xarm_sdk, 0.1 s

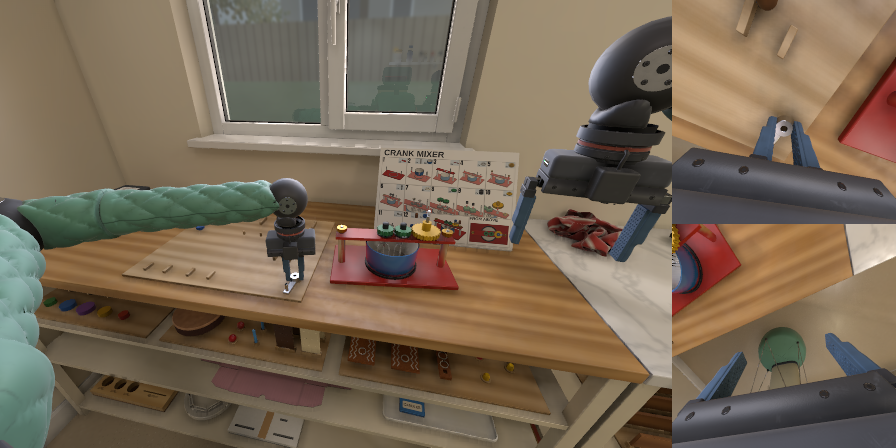R 557 -147 261, 0 0 -100, 0 -100 0, 110. L 599 329 28, 0 -1 -100, 44 -90 0, 22. Base. Camera 145 35 460, 82 33 -48, 37 -93 0
right.set_servo_cartesian([556.6, -146.7, 261.1, 179.9, 0.1, 0.0])
right.set_gripper_position(850)
left.set_servo_cartesian([598.8, 329.3, 27.7, 179.8, 0.4, 26.2])
left.set_gripper_position(168)
base.move(0.0, 0.0, 0.0)

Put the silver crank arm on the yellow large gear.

right.set_servo_cartesian([556.5, -147.0, 261.2, 179.9, 0.1, 0.0])
left.set_servo_cartesian([598.9, 329.8, 42.2, 179.8, 0.3, 26.3])
left.set_gripper_position(96)
